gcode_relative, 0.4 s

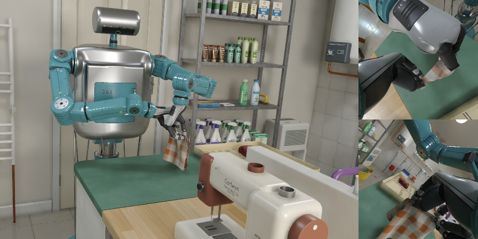R 401 184 1030, -2 54 -84, -2 84 54, 0, tips 14 33 124, 21 45 124, 4 46 125. L 491 177 1021, -1 54 -84, -2 84 54, 1, tips 15 -33 124, 21 -49 125, 5 -50 125. Base. Camera 1838 -492 1417, -88 43 -21, 42 90 7

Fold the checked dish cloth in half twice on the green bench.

T1 G91 G1 X0.8 Y2.1 Z-2.0 A4.5 B-0.1 C0.1 S0.1
T2 G91 G1 X-0.2 Y1.5 Z-3.6 A4.5 B0.1 C0.0 S0.0
